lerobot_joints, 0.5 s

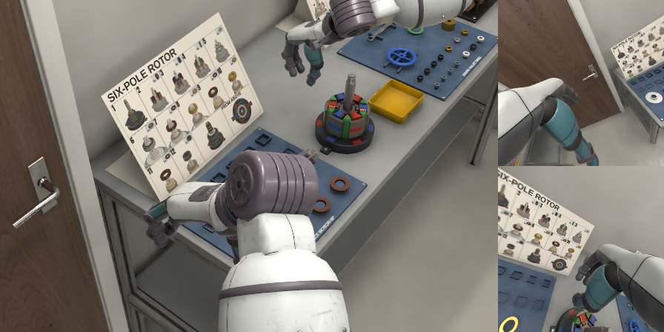R joints 144 57 -117 109 66 -72 77, 768 -328 231, -1 -3 -100, 93 -37 0, 29, tips 22 33 153, 33 82 154, 9 82 154. L joints 123 75 -59 122 -96 95 -135, 585 356 436, 0 0 -100, -100 0 0, 119, tips 21 14 152, 30 -130 154, 6 -130 154. Torso joints 449. Camera 219 852 1242, 36 -60 -72, -86 -51 0
{"right_j1.pos": 143.5, "right_j2.pos": 57.2, "right_j3.pos": -117.4, "right_j4.pos": 108.8, "right_j5.pos": 65.6, "right_j6.pos": -71.9, "right_j7.pos": 76.9, "right_grip.pos": 24, "right_thumb_x.pos": 21.6, "right_thumb_y.pos": 33.2, "right_thumb_z.pos": 153.4, "right_index_x.pos": 33.4, "right_index_y.pos": 82.4, "right_index_z.pos": 154.4, "right_middle_x.pos": 9.1, "right_middle_y.pos": 82.5, "right_middle_z.pos": 154.4, "left_j1.pos": 122.8, "left_j2.pos": 74.7, "left_j3.pos": -59.4, "left_j4.pos": 122.2, "left_j5.pos": -95.9, "left_j6.pos": 95.1, "left_j7.pos": -134.8, "left_grip.pos": 100, "left_thumb_x.pos": 21.4, "left_thumb_y.pos": 13.5, "left_thumb_z.pos": 151.9, "left_index_x.pos": 29.9, "left_index_y.pos": -129.6, "left_index_z.pos": 153.6, "left_middle_x.pos": 5.8, "left_middle_y.pos": -130.1, "left_middle_z.pos": 154.5, "t1.pos": 448.6}

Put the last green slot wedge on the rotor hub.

{"right_j1.pos": 136.4, "right_j2.pos": 49.0, "right_j3.pos": -112.9, "right_j4.pos": 99.3, "right_j5.pos": 81.7, "right_j6.pos": -48.5, "right_j7.pos": 34.0, "right_grip.pos": 24, "right_thumb_x.pos": 21.6, "right_thumb_y.pos": 33.2, "right_thumb_z.pos": 153.5, "right_index_x.pos": 33.2, "right_index_y.pos": 83.1, "right_index_z.pos": 154.4, "right_middle_x.pos": 9.1, "right_middle_y.pos": 83.0, "right_middle_z.pos": 154.4, "left_j1.pos": 122.6, "left_j2.pos": 74.8, "left_j3.pos": -59.5, "left_j4.pos": 122.2, "left_j5.pos": -96.0, "left_j6.pos": 94.8, "left_j7.pos": -134.9, "left_grip.pos": 100, "left_thumb_x.pos": 21.4, "left_thumb_y.pos": 13.5, "left_thumb_z.pos": 151.9, "left_index_x.pos": 29.9, "left_index_y.pos": -129.6, "left_index_z.pos": 153.6, "left_middle_x.pos": 5.8, "left_middle_y.pos": -130.1, "left_middle_z.pos": 154.5, "t1.pos": 450.2}
